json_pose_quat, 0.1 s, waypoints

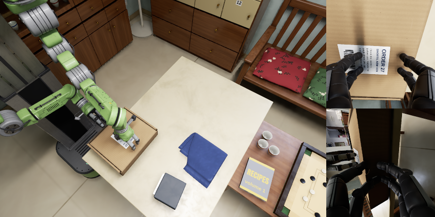R 337 112 48, 87 -1 -49, -49 0 -87, 19, tips 19 -35 146, 18 0 144, -18 7 146, -18 -6 146. L 529 112 89, 1 0 -100, 100 2 1, 79, tips 18 48 147, 18 -47 147, -18 -48 147, -18 48 147. Base. Camera 904 -46 995, -33 40 -86, 80 61 -2
{"right": {"position": [0.337, 0.112, 0.048], "rotation": [0.356, -0.608, 0.613, -0.358], "gripper": 0.019, "thumb": [0.019, -0.035, 0.146], "index": [0.018, 0.000, 0.144], "middle": [-0.018, 0.007, 0.146], "ring": [-0.018, -0.006, 0.146]}, "left": {"position": [0.529, 0.112, 0.089], "rotation": [0.004, 0.700, 0.714, 0.002], "gripper": 0.079, "thumb": [0.018, 0.048, 0.147], "index": [0.018, -0.047, 0.147], "middle": [-0.018, -0.048, 0.147], "ring": [-0.018, 0.048, 0.147]}, "base": [0.000, 0.000, 0.000]}

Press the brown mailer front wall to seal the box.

{"right": {"position": [0.339, 0.112, 0.046], "rotation": [0.351, -0.614, 0.614, -0.350], "gripper": 0.004, "thumb": [0.019, -0.029, 0.146], "index": [0.018, -0.001, 0.143], "middle": [-0.018, 0.000, 0.143], "ring": [-0.018, 0.001, 0.143]}, "left": {"position": [0.527, 0.113, 0.083], "rotation": [0.005, 0.699, 0.715, 0.002], "gripper": 0.078, "index": [0.018, -0.046, 0.147], "middle": [-0.018, -0.046, 0.147], "ring": [-0.018, 0.044, 0.147]}}
